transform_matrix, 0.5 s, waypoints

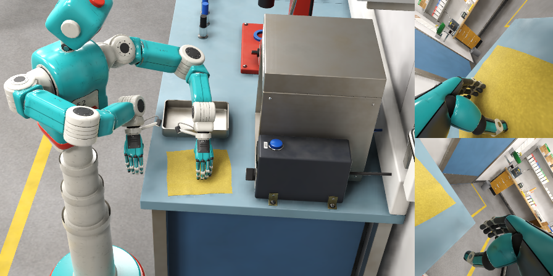R 282 34 942, 6 2 -100, 79 -61 4, 38, tips 10 7 82, 14 55 83, 3 55 83, -8 56 80, -19 57 72. L 358 181 890, -1 -6 -100, -80 61 -3, 54, tips 10 1 82, 13 -63 82, 3 -63 83, -8 -64 80, -19 -64 70. Camera 1360 -719 2215, -55 51 -67, 67 75 2
right matrix: 0.604 0.795 0.061 0.282 0.796 -0.606 0.016 0.034 0.050 0.039 -0.998 0.942; gripper: 0.038; thumb: 0.010 0.007 0.082; index: 0.014 0.055 0.083; middle: 0.003 0.055 0.083; ring: -0.008 0.056 0.080; little: -0.019 0.057 0.072
left matrix: -0.606 -0.795 -0.009 0.358 -0.793 0.606 -0.059 0.181 0.053 -0.028 -0.998 0.890; gripper: 0.054; thumb: 0.010 0.001 0.082; index: 0.013 -0.063 0.082; middle: 0.003 -0.063 0.083; ring: -0.008 -0.064 0.080; little: -0.019 -0.064 0.070

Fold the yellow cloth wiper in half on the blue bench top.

right matrix: 0.604 0.795 0.061 0.283 0.796 -0.606 0.016 0.034 0.050 0.039 -0.998 0.942; ring: -0.008 0.055 0.080
left matrix: -0.606 -0.795 -0.006 0.379 -0.794 0.605 -0.063 0.162 0.054 -0.033 -0.998 0.890; index: 0.014 -0.064 0.083; middle: 0.003 -0.064 0.083
